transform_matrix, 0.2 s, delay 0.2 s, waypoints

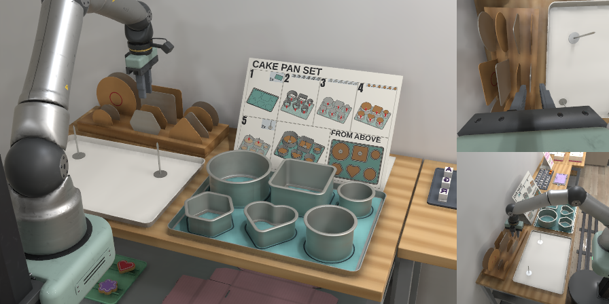R 665 113 1013, 1 1 -100, -100 -4 -1, 27. Base. Camera -776 -733 1736, 81 33 -49, 36 -93 -3
matrix: 0.039 -0.999 0.009 0.665 -0.999 -0.039 0.008 0.113 -0.007 -0.009 -1.000 1.013; gripper: 0.027
base: 0.000 0.000 0.000

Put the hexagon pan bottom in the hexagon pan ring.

matrix: -0.043 -0.999 0.006 0.681 -0.999 0.044 0.005 0.131 -0.005 -0.006 -1.000 1.012; gripper: 0.021
base: 0.000 -0.001 0.000
